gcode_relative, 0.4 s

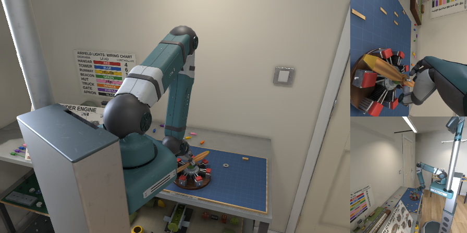R 449 89 98, 49 -37 -79, 56 83 -3, 22, tips 16 22 106, 16 73 108, 6 44 75. Base. Camera -278 -458 794, 66 59 -47, 66 -75 -1

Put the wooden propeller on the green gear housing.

G91 G1 X1.6 Y0.2 Z-7.7 A0.1 B-2.0 C0.5 S21.5
